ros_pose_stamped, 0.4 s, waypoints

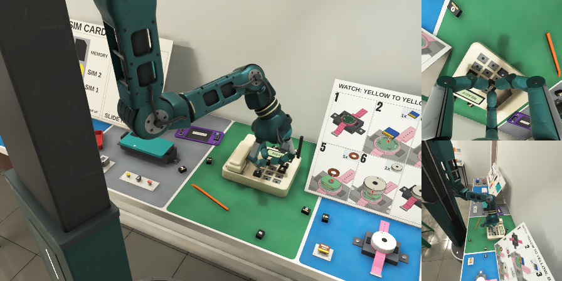R 375 -98 68, -1 1 -100, -45 89 1, 16, tips 0 -16 136, 14 8 136, -15 9 137. Base. Camera -268 -554 734, 55 57 -61, 72 -69 0
pose: {position: {x: 0.3747, y: -0.0976, z: 0.0680}, orientation: {x: 0.232, y: -0.973, z: -0.006, w: 0.004}}
gripper: {position: 0.0161}
thumb: {thumb_x: 0.0000, thumb_y: -0.0158, thumb_z: 0.1357}
index: {index_x: 0.0135, index_y: 0.0078, index_z: 0.1363}
middle: {middle_x: -0.0153, middle_y: 0.0088, middle_z: 0.1370}
base: {forward: 0.0000, left: 0.0000, turn_left: 0.000}

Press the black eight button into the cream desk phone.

pose: {position: {x: 0.3790, y: -0.1080, z: 0.0518}, orientation: {x: 0.216, y: -0.976, z: 0.002, w: 0.001}}
gripper: {position: 0.0011}
thumb: {thumb_x: 0.0000, thumb_y: -0.0126, thumb_z: 0.1337}
index: {index_x: 0.0050, index_y: 0.0031, index_z: 0.1303}
middle: {middle_x: -0.0052, middle_y: 0.0038, middle_z: 0.1300}
base: {forward: 0.0001, left: 0.0000, turn_left: 0.000}
